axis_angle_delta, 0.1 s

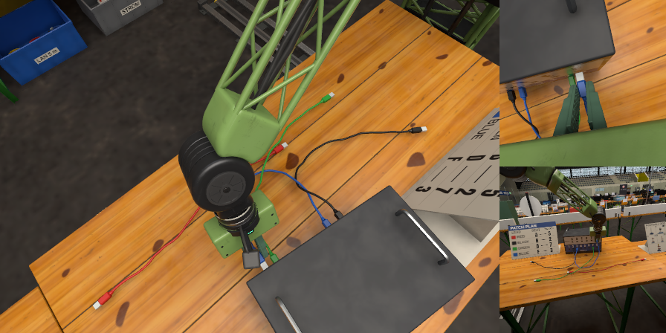R 1095 245 120, 6 42 -91, 99 -15 0, 13. Base. Camera 1148 318 726, -25 -34 -91, -75 66 -4

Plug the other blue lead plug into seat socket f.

position: 0.0 0.4 -0.1; gripper: 0.7
